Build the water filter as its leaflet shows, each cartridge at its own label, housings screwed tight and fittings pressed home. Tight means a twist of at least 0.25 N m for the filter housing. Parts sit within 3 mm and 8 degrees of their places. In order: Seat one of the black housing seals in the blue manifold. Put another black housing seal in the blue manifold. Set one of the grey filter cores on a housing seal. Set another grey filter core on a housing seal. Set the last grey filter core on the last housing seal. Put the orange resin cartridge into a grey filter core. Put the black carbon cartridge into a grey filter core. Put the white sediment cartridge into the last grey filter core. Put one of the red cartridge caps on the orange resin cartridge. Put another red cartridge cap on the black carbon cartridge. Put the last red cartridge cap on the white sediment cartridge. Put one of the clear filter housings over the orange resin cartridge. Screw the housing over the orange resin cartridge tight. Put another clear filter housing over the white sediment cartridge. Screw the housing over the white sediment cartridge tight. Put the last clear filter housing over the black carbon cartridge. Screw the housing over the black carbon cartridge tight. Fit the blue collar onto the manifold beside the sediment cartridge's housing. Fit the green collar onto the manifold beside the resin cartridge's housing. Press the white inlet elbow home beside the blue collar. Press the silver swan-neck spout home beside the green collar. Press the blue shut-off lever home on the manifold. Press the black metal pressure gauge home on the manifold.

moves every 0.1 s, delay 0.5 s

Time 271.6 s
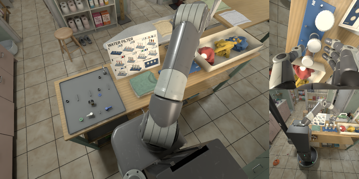C560 R598679428500600499425500566064t500456676i530542678m500543679r470542678e550566354 E474560

R499507500500473500500
R500512500500487500500
R500513500t500505499i500494500m500493499r500494500
R500507500i500490500m500489499r500490500
Rt500505500i500495500m500494500r500495500
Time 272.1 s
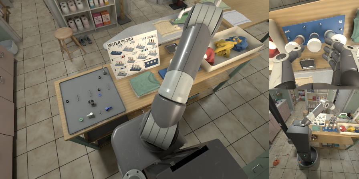C560 R598679429500600500405500470064t500456676i530542678m500543679r470542678e558565350 E474560

Rt500505500i500495500m500501500r500495500
Rt500500501i500500501m500499500r500501500
Rt500507499i500496500m500494499r500497500
Rt500515496i500492498m500488498r500492498
Rt500524493i500488497m500485497r500488498
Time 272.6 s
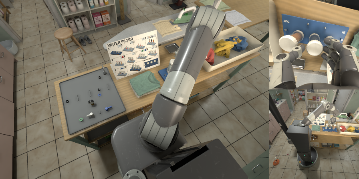C560 R598684429500600499416500446059t500458676i530539678m500540678r470539678e561568351 E474560

Rt500520494i500491497m500486497r500491498
R499500499t500519495i500493499m500483497r500493499
Rt500516496i500497500m500483497r500496499
Rt500514496i500498500m500484497r500497499
Rt500513497i500499500m500487498r500498500
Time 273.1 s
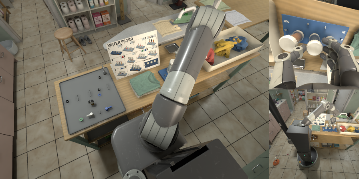C560 R598684429500600500415500447054t500462676i530533678m500539678r470533678e561568351 E474560

R499500499500506500500t500511497i500501500m500488498r500499500
R499500499500519500500t500510498
R499500499500533500500m500487498r500499500
R499500498500544500500t500509498
R499500498500551500500m500488498r500499500e483500508
R499500499500553500500i500501500
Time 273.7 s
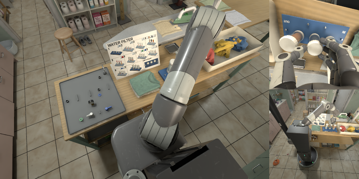C560 R598684429500600500415500447052t500464675i530525677m500540678r470526677e561568351 E474560

R498500499500554499500t500509498r500499500
R498500499500555500500
R499500499500556500500
R499500499499556500500
R499500500499556500500
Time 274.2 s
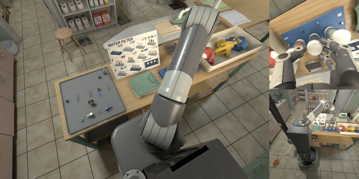C560 R598684429499600500401499510053t500464676i530526677m500540678r470527677e556568353 E474560

R499501500500556500500
R499500500500556500500
R499500500500556500500e480509509
R499501500500556499500
R499501500500556499500
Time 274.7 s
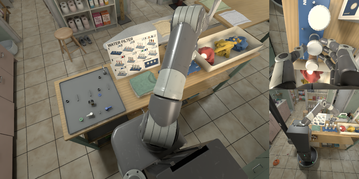C560 R598684428500600500461500592053t500464676i530527677m500540678r470527677e547569357 E474560

R500501500500556500500
R500500500500556501500
R500501500500555500500
R500501500500555500500
R501501500500554500500e486517508
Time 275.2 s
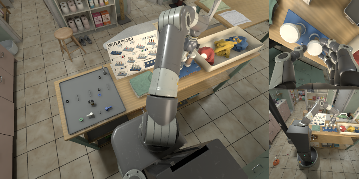C560 R597684428500600501563500577053t500464676i530527677m500540678r470527677e537573362 E474560

R501501500500554500500
R501501499500553500500
R501501499500553500500
R501501499500553500500e490521507
R501501499500553501500
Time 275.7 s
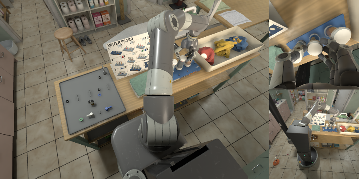C560 R597684429500600501598500481053t500464676i530527677m500540678r470527677e529580366 E474560

R500501499500553500500
R500501498500554500500
R500501498500554500500
R500501499500547500500e495519504
R500501499500536501500
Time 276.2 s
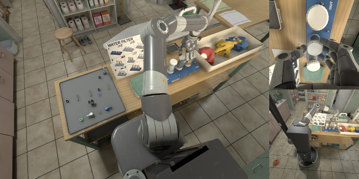C560 R597685429501600500534500406053t500463676i530527677m500539678r470526677e522590369 E474560

R500501499500522501500
R501500498500509500500
hold
hold
R500500499500507500500
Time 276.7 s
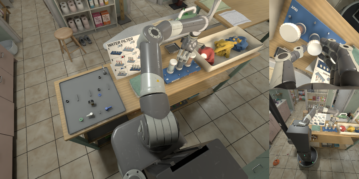C560 R598685429501600500440500420053t500463676i530527677m500539678r470526677e519601372 E474560

R500500499500513500500
R500500498500509500500
R500500498500504500500
hold
hold
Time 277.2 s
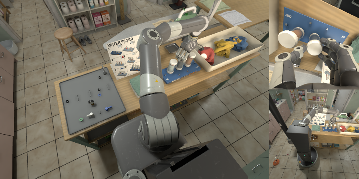C560 R598685429500600500425500433052t500463676i530527677m500539678r470526677e518603372 E474560

Rt500508499i500499500m500492499
Rt500503500m500497500
Rt500499500i500501500m500501500r500501500
Rt500498500i500503500m500502500r500503500
Rt500497500i500505500m500504500r500504500
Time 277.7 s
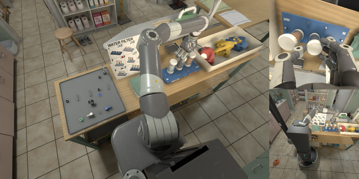C560 R598685429500600500418500443053t500463676i530527677m500539678r470526677e518604372 E474560

Rt500496500i500505500m500504500r500505500
Rt500493500i500511501m500504500r500513501
Ri500510501m500501500
Rt500498500i500508501m500499500
Ri500504500r500504500
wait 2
R500493500i500501500
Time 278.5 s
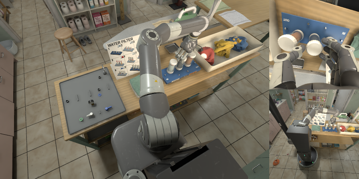C560 R598685429500600500418500443063t500458676i530533677m500544679r470533677e518604372 E474560

R500485500
R500482500
R500484500
R500491500
hold
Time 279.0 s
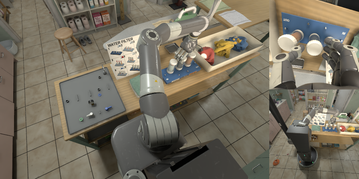C560 R598685429500600500418500443064t500455676i530541678m500543679r470542678e518604372 E474560

R500500500
hold
Ri500501500r500501500
Rt500493502i500513502m500506501r500512502
Rt500478504i500538501m500522503r500535501
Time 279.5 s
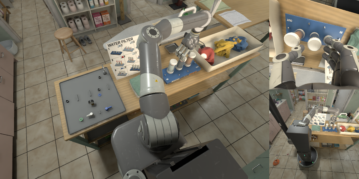C560 R598677429500600500418500443064t500455676i530542678m500543679r470542678e518599372 E474560

Rt500462503i500557494m500535502r500562491
Rt500459498i500560484m500535499r500565481
Rt500473497i500547478m500528496r500548478
Ri500525485r500523485
Rt500492497i500513490r500510492
Rt500496498
R500499500
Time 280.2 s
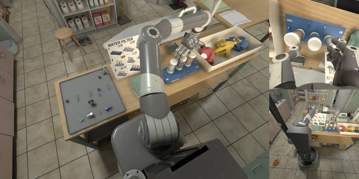C560 R598677429500600500418500443103t500437680i530576680m500563682r470575680e518599372 E474560

R499494499
R496489498500499500500t500503500m500496500
R485488494500495500500t500511500m500488500
R473491490500490500500t500511500m500488500e472489495
R462497485500486500500t500510499m500489499
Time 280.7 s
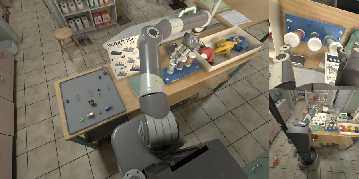C560 R598677429500600500418500443152t500408677i530624658m500590678r470624657e518599372 E474560

R455502483500484501500t500508499m500489499
R452506481500484501500t500507500m500489500
R452508481500484501500t500507500m500488500
R451509481499483501500t500507499m500487500
R452509481499483501500t500507499m500488500
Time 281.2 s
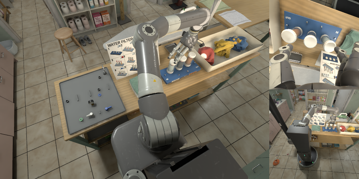C560 R593673427500600500421500439144t500415677i530624657m500582679r470625657e511595370 E474560

R453510482499484501500t500508499m500488500e463493479
R453511482499484501500t500508500m500487499
R453511482500483501500t500509500m500488495
R453511482500484501500t500510500m500488489
R453511481499484501500t500510500m500487484
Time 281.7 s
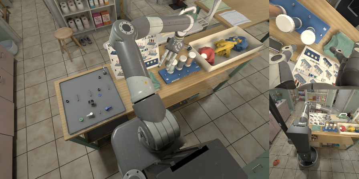C560 R566676416499600502446501416111t500428676i530625657m500562678r470625657e487586361 E474560

R453512482499484501500t500510500m500489487
R453512482499484501500t500510500m500490493
R454512482500483501500t500512493m500497498
R453513482500483501500t500512489m500496500e477497472
R453513482499484501500t500512485e478499472
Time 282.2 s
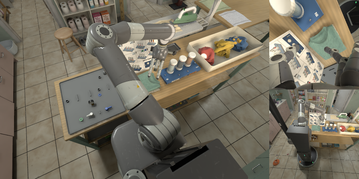C560 R540682406497600502475501403080t500439676i530625657m500542673r470625657e468582348 E474560

R453513481499484501500t500512487e481500473
R454513482499484502500t500510492
R454512482500484502500t500505498m500499499
R453513482500484501500t500497504i500498502m500493497r500497502
R453513482499484501500t500493504i500500499m500499500r500500499
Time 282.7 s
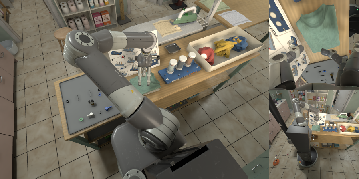C560 R514689396495600500507501400051t500456671i530625657m500530660r470625657e454579332 E474560

R454513482499484501500t500503499m500501501r500501499
R454513482499484501500
R454512482500484501500i500503497e488505474
R453512482500483501500i500503497m500501500e489506475
R453513481499483501500i500503497e491506478
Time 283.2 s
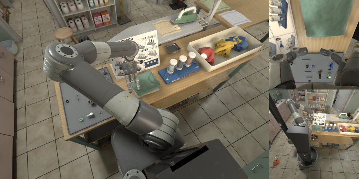C560 R490696387494600498535500406036t500468658i530625657m500527660r470625657e444578316 E474560

R454514482499484501500
R455513482499484501500i500503497
R456514483499485501500i500503497
R460515485500486501500i500503497
R472513490500490501500i500503497
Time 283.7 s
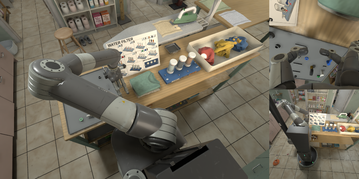C560 R462703376494600495565500424034t500470658i530620661m500527660r470625656e438580302 E474560

R485510494500495501500i500505496
R495506497
R498502499i500505496
Ri500505496
Ri500504496
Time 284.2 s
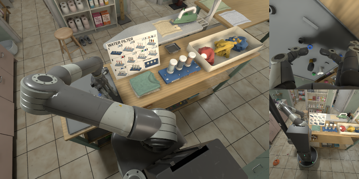C560 R437711366496600492584499446034t500470658i530617664m500527660r470625656e434584293 E474560

hold
Ri500504496
hold
hold
R501505500
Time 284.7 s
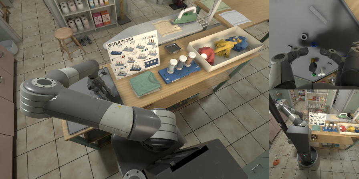C560 R433714364495600491587500450034t500470658i530621661m500527660r470625656e433586292 E474560

R501511500499499500500
R501515501
R500515501e496514502
R501513500e497511501
R500510499e498507501
R500506500
Ri500506494
Rt500508500i500503497m500492500
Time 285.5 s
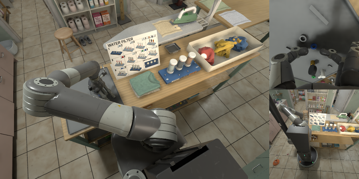C560 R433718365495599490587499451034t500470658i530621660m500527660r470625656e432589294 E474560

Rt500501500i500502498m500499500r500499501
Rt500502500i500499500m500496499r500495504
Rt500502500i500495504m500497499r500493506
Rt500502500i500493506r500492506
R500501500i500492507r500492506
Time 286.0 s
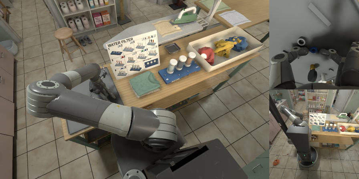C560 R433723365496599490587499451033t500471657i530622659m500527660r470625656e431593294 E474560

Rt500502499i500492507m500497499r500492506
Rt500502499i500491507r500492505
Rt500502500r500492505
Rt500502500m500498500r500492505
Rt500502500
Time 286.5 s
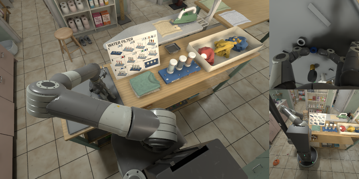C560 R433723365496599490587498451023t500475657i530621661m500521659r470619662e431593294 E474560

Rt500502500m500498501r500494504
R498502500501500503500t500503500i500493505m500498500r500493504
R498501500m500497500r500493504
R498495501t500503499r500492504
R500485501501499503500m500496499
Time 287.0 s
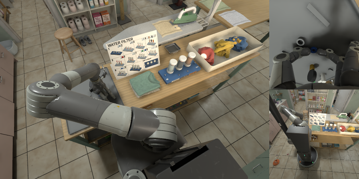C560 R434723365497599490587497451018t500477657i530618663m500519658r470609668e431593294 E474560

R507471503501495502500t500503499r500496503
R517459506501490502500m500495498
R532458511500481501500r500499501
R545465515499473500500
R553475518499469499500
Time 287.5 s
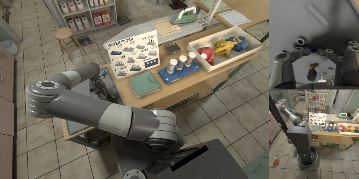C560 R433721365497599490587497451016t500479658i530613667m500518659r470604671e431592294 E474560

R557483519500466499500e523476529
R559490519500465499500e524481532
R560495520499464499500e526484534
R560498521500464499500e527486534
R560500520500465499500
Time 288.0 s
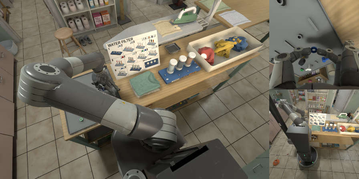C560 R444704368497599490596500471016t500479658i530606671m500518660r470600674e439574298 E474560

R559502519500465499500
R559504519500464499500
R559504519501464500500
R560504518501464500500
R560504518501465499500e543494528
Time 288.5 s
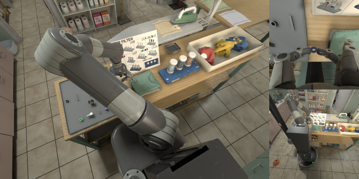C560 R479697380505599491590500543016t500479658i530606671m500518660r470600674e454563316 E474560

R559504519501465499500e546495526
R557504519500466500500e550496525
R556504518500467500500
R554505517501468500500
R552506516502469500500
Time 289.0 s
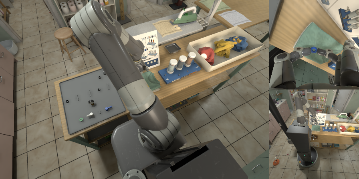C560 R512699390509599497542499591016t500479658i530606671m500518660r470600674e476557335 E474560

R549508515501471500500
R545511514501474500500
R534512511501480500500
R518512505501489500500
R506509502501496500500
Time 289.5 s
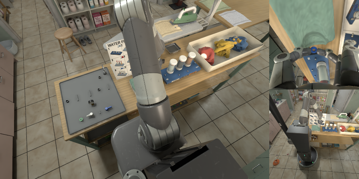C560 R543702401509600503478499597016t500479658i530606671m500518660r470600674e504555348 E474560

R501505501
Rt500502499i500506496m500496498r500502499
Ri500508495m500497498r500505497
Ri500508494r500507496
Ri500506495r500507496
